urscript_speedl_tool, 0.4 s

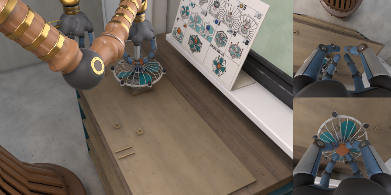R -33 663 1003, 0 100 0, 3 0 100, 37, tips 0 -29 179, 29 1 179, 0 28 178, -28 1 178. L -267 629 993, 0 100 0, -100 0 7, 24, tips 0 22 179, 22 0 179, -1 -22 179, -22 0 179. Base. Camera 819, 0 65 76, 100 0 0

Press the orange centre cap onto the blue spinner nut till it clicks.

speedl(in_tool([0.001, 0.001, -0.004, 0.00, 0.00, 0.00]), a=5) # right
rq_move(225) # right
set_thumb([0.000, 0.027, -0.019]) # right
set_index([-0.034, 0.001, -0.030]) # right
set_middle([0.000, -0.036, -0.029]) # right
set_ring([0.036, -0.002, -0.029]) # right
speedl(in_tool([0.000, 0.000, 0.000, 0.00, 0.00, 0.00]), a=5) # left
rq_move(224) # left
set_thumb([0.000, 0.000, 0.000]) # left
set_index([0.000, 0.000, 0.000]) # left
set_middle([0.000, 0.000, 0.000]) # left
set_ring([0.000, 0.000, 0.000]) # left
set_base([0.000, 0.000, 0.000])
